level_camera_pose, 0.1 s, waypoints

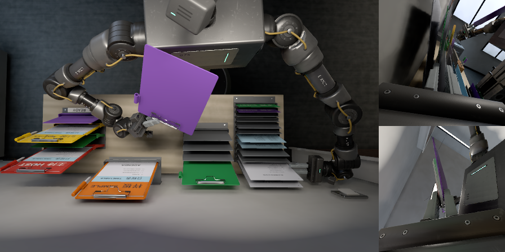R -130 915 58, 77 -62 13, 34 57 75, 12. L 444 1088 -149, -100 7 1, -1 -23 97, 14. Base. Camera 2106, -1 100 4, 100 1 0
R467729264577438513534557575012 L611772213400507501499477597014 B500500500

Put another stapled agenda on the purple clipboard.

R467729264577438513534557575000 L611772213400507501499477597000 B500500499
